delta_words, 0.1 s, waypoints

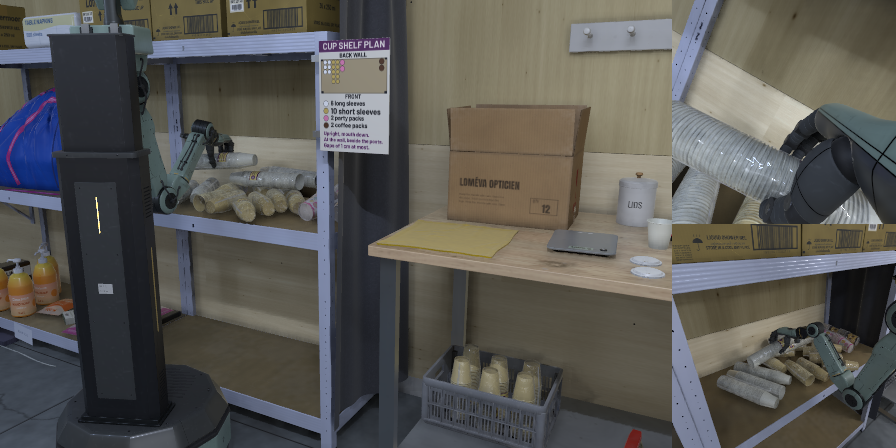R -505 310 2528, -3 87 49, 29 -46 84, 61, tips 21 17 149, 26 97 150, 5 97 149, -16 97 145. Base. Camera 1326, 0 23 97, 100 1 0

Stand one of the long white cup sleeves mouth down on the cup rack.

R left 39 up 39 away 78 tipaway 6 ccw 13 tipright 15 close 14t500541489i501476496m500489498r500495499 B501500501
